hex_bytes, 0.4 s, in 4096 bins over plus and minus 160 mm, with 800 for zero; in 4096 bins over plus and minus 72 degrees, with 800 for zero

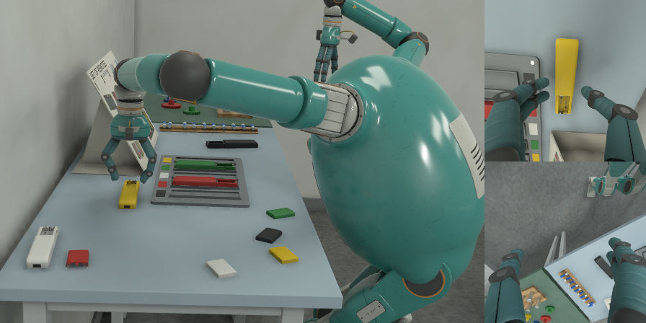R 284 307 1999, 0 100 0, -42 0 -91, 126, tips 0 -75 146, 12 74 147, -12 74 147. L -235 480 1425, 0 100 0, -100 0 -9, 49, tips 0 33 145, 12 -32 146, -12 -32 146. Base. Camera 537, 2 29 96, 100 -6 0

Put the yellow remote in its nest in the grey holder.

8008008008008008000008008008008008008008008008008068048C18008008009CC800800800800800800800800800800800800
